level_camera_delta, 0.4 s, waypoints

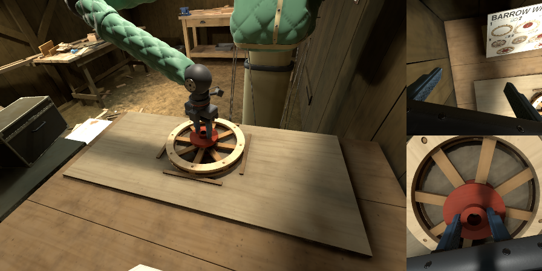R -38 449 548, 0 100 0, 78 0 -63, 43. L 272 100 38, -6 98 -19, -79 7 61, 110. Camera 531, -6 64 76, 100 9 0

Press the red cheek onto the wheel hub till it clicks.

R501500499500500500491 L500500500
